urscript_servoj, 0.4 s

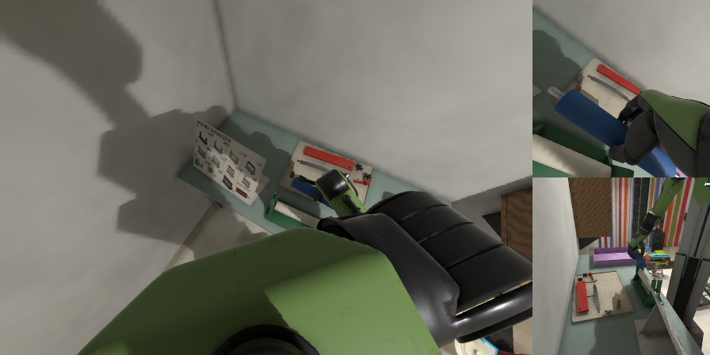R joints -25 26 133 -96 62, 285 -287 262, -17 13 -98, 63 -74 -21, 37, tips 16 20 124, 23 73 126, 7 73 125, -10 43 56. Torso joints 940. Base. Camera 110 -19 913, 42 -13 -90, -29 -96 0
servoj([-0.4323, 0.4482, 2.3142, -1.6710, 1.0786])
rq_move(156)
set_thumb([0.016, 0.020, 0.124])
set_index([0.023, 0.073, 0.126])
set_middle([0.007, 0.073, 0.125])
set_ring([-0.010, 0.043, 0.056])
set_torso([0.940])
set_base([0.000, 0.000, 0.0000])

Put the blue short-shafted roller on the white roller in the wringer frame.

servoj([-0.4123, 0.3855, 2.4159, -1.8205, 1.0887])
rq_move(196)
set_thumb([0.018, 0.056, 0.112])
set_index([0.021, 0.053, 0.120])
set_middle([0.006, 0.054, 0.119])
